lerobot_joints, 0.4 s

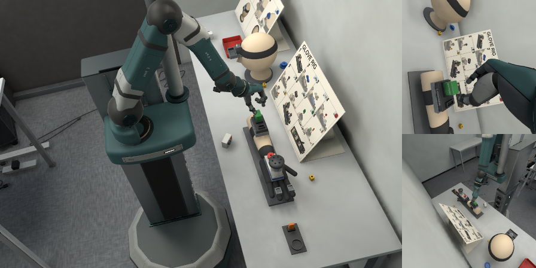R joints -101 29 131 -21 -29, -34 469 217, 27 18 -95, -57 82 0, 20, tips 15 22 124, 15 71 126, 6 43 74. Torso joints 758. Base. Camera 980 198 1383, -63 2 -78, 19 97 -13
{"j1.pos": -101.4, "j2.pos": 28.9, "j3.pos": 131.1, "j4.pos": -20.9, "j5.pos": -29.5, "grip.pos": 21, "thumb_x.pos": 15.4, "thumb_y.pos": 22.3, "thumb_z.pos": 124.3, "index_x.pos": 15.2, "index_y.pos": 71.3, "index_z.pos": 125.7, "middle_x.pos": 6.1, "middle_y.pos": 43.4, "middle_z.pos": 73.9, "t1.pos": 757.9, "forward.pos": 0.0, "left.pos": 0.0, "turn_left.pos": 0.0}

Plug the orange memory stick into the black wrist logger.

{"j1.pos": -101.5, "j2.pos": 29.0, "j3.pos": 131.1, "j4.pos": -20.9, "j5.pos": -29.4, "grip.pos": 21, "thumb_x.pos": 15.3, "thumb_y.pos": 22.4, "thumb_z.pos": 124.3, "index_x.pos": 15.0, "index_y.pos": 71.0, "index_z.pos": 125.7, "middle_x.pos": 6.0, "middle_y.pos": 43.7, "middle_z.pos": 73.8, "t1.pos": 757.9, "forward.pos": 82.1, "left.pos": 0.0, "turn_left.pos": 0.0}
